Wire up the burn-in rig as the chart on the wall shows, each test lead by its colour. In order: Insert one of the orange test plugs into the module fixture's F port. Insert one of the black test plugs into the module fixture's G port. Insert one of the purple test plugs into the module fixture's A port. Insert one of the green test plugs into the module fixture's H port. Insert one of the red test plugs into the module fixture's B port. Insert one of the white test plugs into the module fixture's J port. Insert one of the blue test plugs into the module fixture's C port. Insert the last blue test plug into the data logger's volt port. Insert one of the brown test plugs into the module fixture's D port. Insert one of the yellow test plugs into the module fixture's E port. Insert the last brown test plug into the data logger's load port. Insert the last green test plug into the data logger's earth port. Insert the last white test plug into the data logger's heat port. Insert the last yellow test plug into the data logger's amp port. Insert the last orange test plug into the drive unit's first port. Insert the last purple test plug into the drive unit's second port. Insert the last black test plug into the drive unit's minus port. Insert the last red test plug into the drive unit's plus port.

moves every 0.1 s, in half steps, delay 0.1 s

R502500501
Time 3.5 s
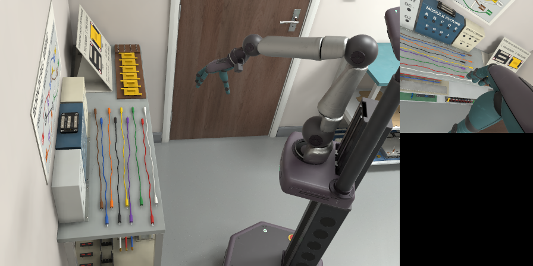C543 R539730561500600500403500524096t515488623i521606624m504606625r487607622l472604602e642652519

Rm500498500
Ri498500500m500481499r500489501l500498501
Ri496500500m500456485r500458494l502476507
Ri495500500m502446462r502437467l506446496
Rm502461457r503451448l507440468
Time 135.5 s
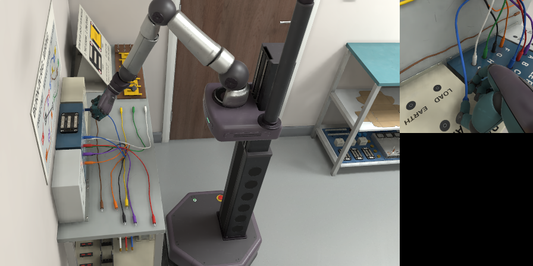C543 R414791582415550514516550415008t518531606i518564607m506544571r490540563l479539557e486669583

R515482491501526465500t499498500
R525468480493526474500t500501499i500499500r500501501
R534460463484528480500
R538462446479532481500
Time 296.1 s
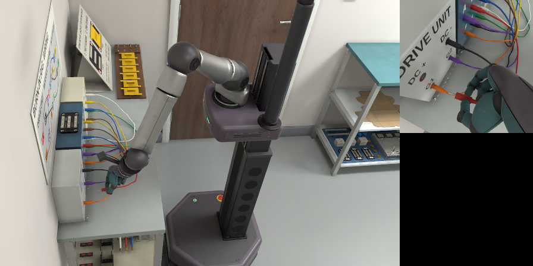C543 R449793477468587462478533592001t518535606i519557608m507545563r490543556l478542551e506670514

R456494495498514496500
hold
hold
hold
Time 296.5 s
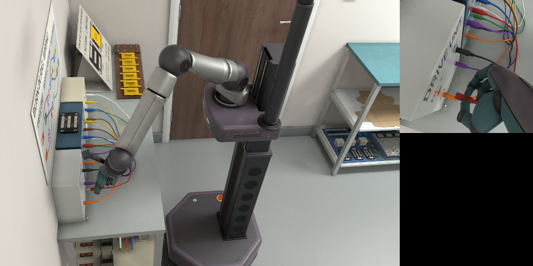C543 R440792476467587464489534593001t518535606i519557608m507545563r490543556l478542551e501674515

R501498503
hold
R499498502
R494500501499498502500
R488500500499496502500
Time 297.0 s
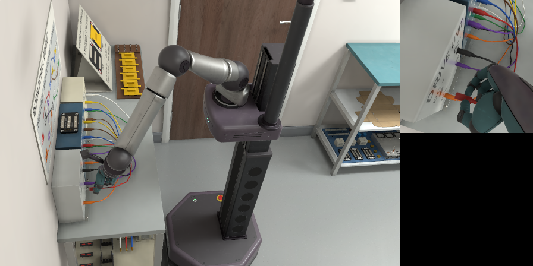C543 R440792476467587464489534593001t518535606i519557608m507545563r490543556l478542551e501674516

R485500497
R485498497
R488498500
R490498501
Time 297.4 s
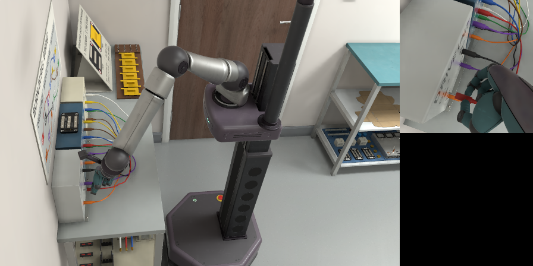C543 R437792475467587463488534593001t518535606i519557608m507545563r490543556l478542551e500675516

R492498502
Re502504494
hold
hold
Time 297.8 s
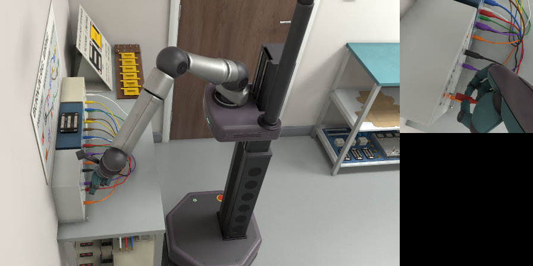C543 R436792475467587463488534593001t518535606i519557608m507545563r490543556l478542551e499676516

R499498502
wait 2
Rt502505498
Rt502507497i501493497
R499498502t502512494i502489494m500500501r500500501l500500501
Rt503517490i503484490
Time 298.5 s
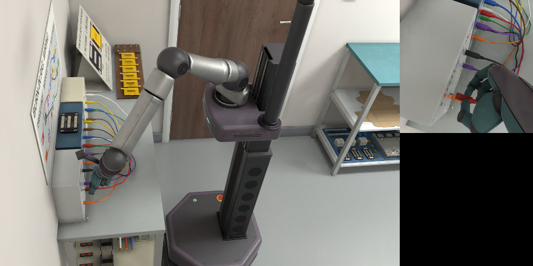C543 R436792475467587463488534593000t518536606i519557608m507545563r490543556l478542551e500676515

R496498502t503519488i503483488r500500499
R494498501t504520487i504482487m500500499l500500499
R492496502
R490496501i504482487
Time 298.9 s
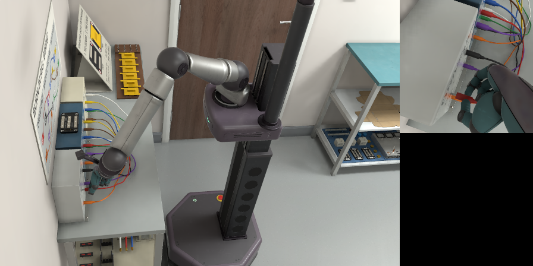C543 R436792475467587463487535593000t518536606i519557608m507545564r490543556l478542552e500676515

R487496501r500501500
R487498501
R487496501
R484496502
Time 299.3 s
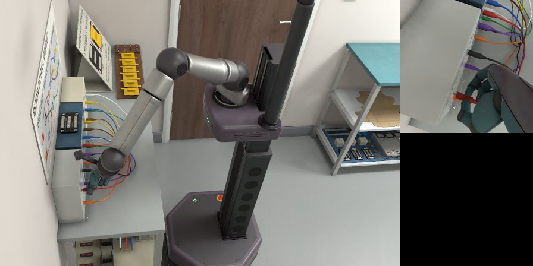C543 R435792474467587463487534593000t518536606i518557608m507545563r490543556l478542551e499677515

R483496501
R481496500
R479494498
R478494500
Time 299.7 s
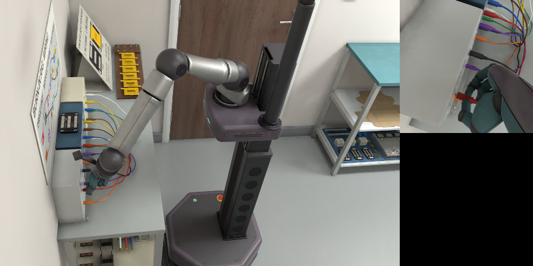C543 R434792474467587464488534593000t517537606i518557608m507545563r490543556l478542551e498678515

hold
R486494500
hold
hold
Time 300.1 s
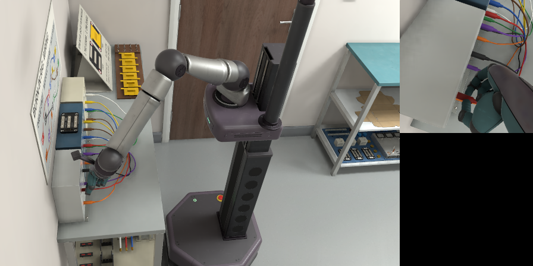C543 R433792474467587464488534593000t517537605i518557608m507545563r490543556l478542551e498678515

R492496502t504514492i503485491
R495496504t501505498i501494498
R498498503t500499500i500501500
R499498504t500497500i499503500
R504500505t501495500i500505499
R508500505t501492502i499508499m500499505r500498503l501498502
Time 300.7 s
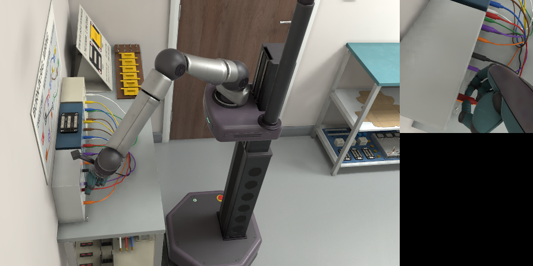C543 R432792474466587463488535593002t516535606i518558608m507545563r490543556l478542551e498678516

R516498505t501492503i499506500m500500506r500499503l500499503
R520498506t500498500i499503500m500500506r500498506l501498506
Rt500501499m500500506r500499504
Rm500499505l501500502
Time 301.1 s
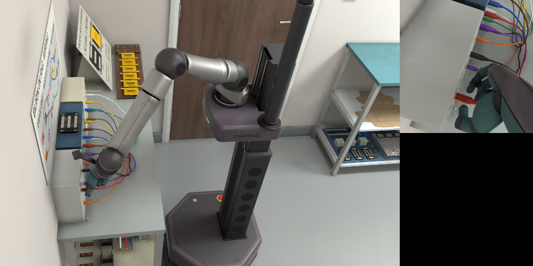C543 R434792475467587463487535593014t517527608i517566607m507545569r490542560l478540555e499677516

R505498503r500500502l500500502
Rr500500502
Ri500499500r500500502
Rr500500502l501500501
R504496505
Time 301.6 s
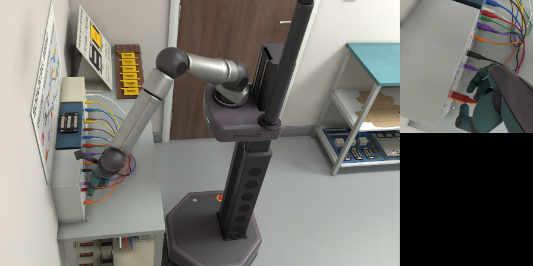C543 R435792475467587463488534593011t517529606i517565607m507543574r490541564l478539559e499676516

R512484510r500499501
R523468515
R542446523
R561430528
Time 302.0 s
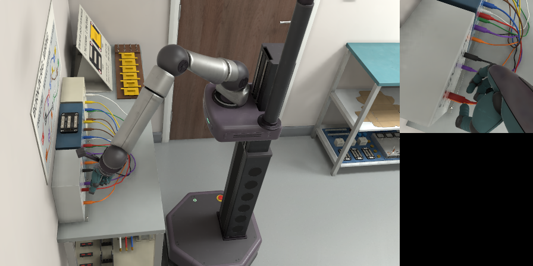C543 R437789476467587463487534593011t517529606i518565607m507543574r490540566l479539559e500674516

R580416531e562412529
R595408534
R607404534
R612404533
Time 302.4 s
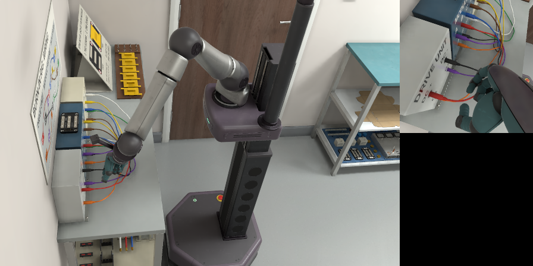C543 R449777481466587463487535593011t517529606i518565607m507543574r490540566l479539559e508661521

R616408535
R618414535
R619432537
R615454540
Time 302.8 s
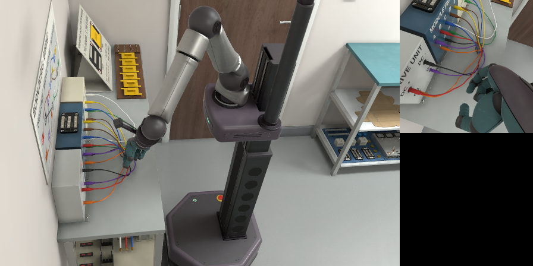C543 R467763486466587463487535593011t517529606i518565607m507543574r490540566l479539559e521647530

R595490534
R566518527
R540526516
hold
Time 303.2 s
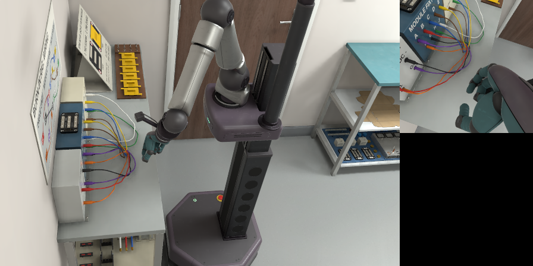C543 R480760490466587463487535593011t517529606i518565607m507543574r490540566l479539559e530641535

hold
hold
hold
hold
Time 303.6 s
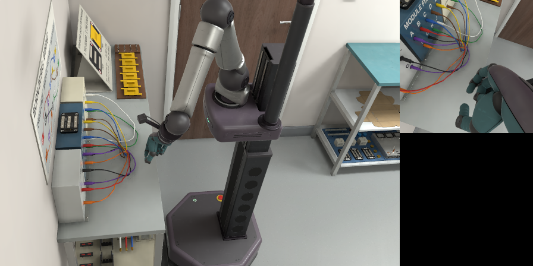C543 R482763491467587463488534593011t517529606i518565607m507543574r490540566l479539559e530641534

hold
hold
hold
hold
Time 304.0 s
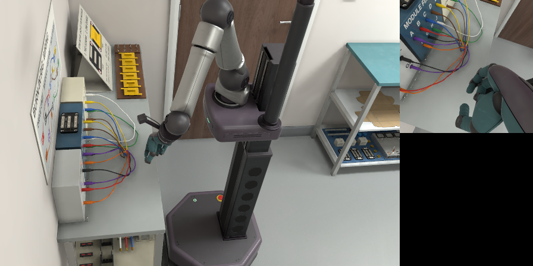C543 R482763491467587463488534593011t517529606i518565607m507543574r490540566l479539559e530641534

hold
hold
hold
hold
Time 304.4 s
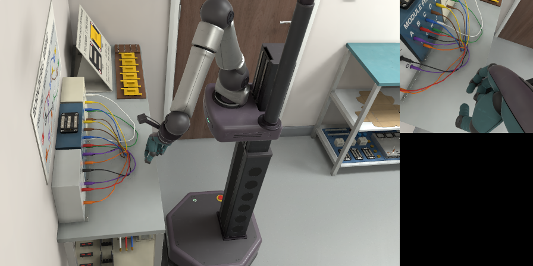C543 R482763491467587463488534593011t517529606i518565607m507543574r490540566l479539559e530641534

done
